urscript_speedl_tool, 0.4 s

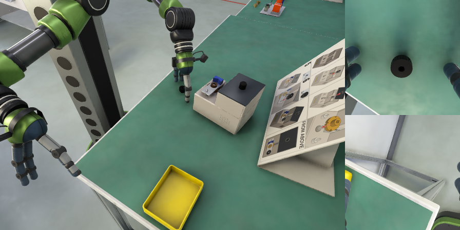R -275 427 212, 31 80 -51, -91 41 9, 126, tips 0 -75 146, 12 74 147, -12 74 147. L 40 501 597, 0 100 0, 23 0 -97, 103, tips 0 61 146, 12 -60 147, -12 -60 147. Base. Camera 522, 0 74 67, 100 0 0

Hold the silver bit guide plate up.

speedl(in_tool([0.000, 0.000, 0.000, 0.00, 0.00, 0.00]), a=5) # right
rq_move(0) # right
set_thumb([0.000, 0.000, 0.000]) # right
set_index([0.000, 0.000, 0.000]) # right
set_middle([0.000, 0.000, 0.000]) # right
speedl(in_tool([0.001, 0.000, -0.062, 0.00, 0.00, 0.13]), a=5) # left
rq_move(44) # left
set_thumb([0.000, 0.000, 0.000]) # left
set_index([0.000, 0.000, 0.000]) # left
set_middle([0.000, 0.000, 0.000]) # left
set_base([0.000, 0.000, 0.000])
